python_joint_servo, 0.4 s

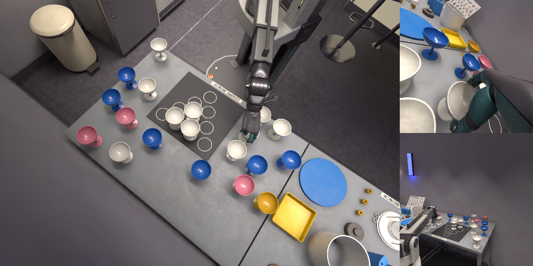R joints -48 92 159 7 -56 -11, 527 574 96, -1 0 -100, 55 84 -1, 83, tips 15 -1 122, 24 97 121, 6 96 123, -8 31 79, -18 32 70. Torso joints 630. Base. Camera 940 718 981, -22 -27 -94, -85 52 5
arm.servo_j([-0.831, 1.614, 0.159, 0.120, -0.983, -0.193])
arm.gripper.move(0.083)
arm.move_thumb(0.015, -0.001, 0.122)
arm.move_index(0.024, 0.097, 0.121)
arm.move_middle(0.006, 0.096, 0.123)
arm.move_ring(-0.008, 0.031, 0.079)
arm.move_little(-0.018, 0.032, 0.070)
torso.move(0.630)
base.move(0.000, 0.000, 0.000)

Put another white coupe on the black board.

arm.servo_j([-0.828, 1.628, 0.159, 0.121, -0.997, -0.194])
arm.gripper.move(0.067)
arm.move_thumb(0.015, 0.009, 0.123)
arm.move_index(0.024, 0.094, 0.121)
arm.move_middle(0.006, 0.090, 0.123)
arm.move_ring(-0.008, 0.030, 0.075)
arm.move_little(-0.016, 0.031, 0.066)
